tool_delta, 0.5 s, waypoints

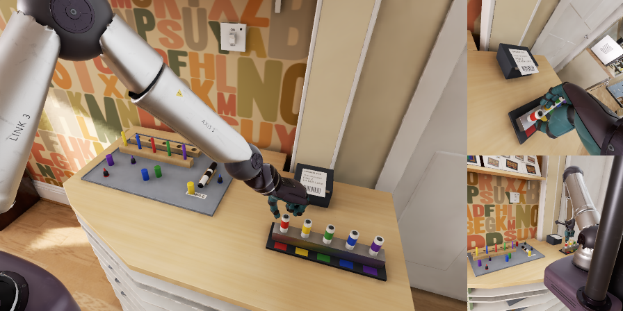R 135 530 477, 5 100 2, 96 -5 27, 31, tips 15 24 125, 23 70 125, 6 71 125, -10 42 58, -22 40 52. Base. Camera 643, 0 59 80, 100 0 0

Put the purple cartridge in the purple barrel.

R500501480501500500507t500497500i500503500m500502500r500498508l501498508 B500500500
